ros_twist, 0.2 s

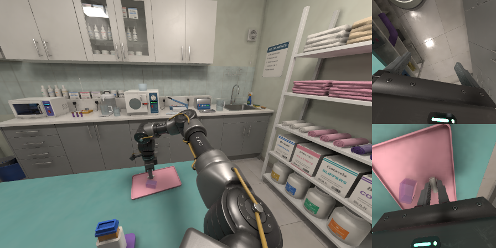R 533 -519 21, 0 0 -100, 71 -70 0, 18. L 445 442 263, 0 0 -100, 0 100 0, 110. Base. Head -64 20. Camera 91 -84 558, 41 -85 -34, -90 -44 0

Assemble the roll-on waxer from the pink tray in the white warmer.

right_twist: {linear: {x: 0.001, y: 0.000, z: -0.001}, angular: {x: 0.00, y: 0.00, z: 0.00}}
right_gripper: {position: 0.018}
left_twist: {linear: {x: 0.000, y: 0.000, z: 0.000}, angular: {x: 0.00, y: 0.00, z: 0.00}}
left_gripper: {position: 0.110}
cmd_vel: {linear: {x: 0.000, y: 0.000}, angular: {z: 0.00}}
head: {pan: 0.00, tilt: 0.00}
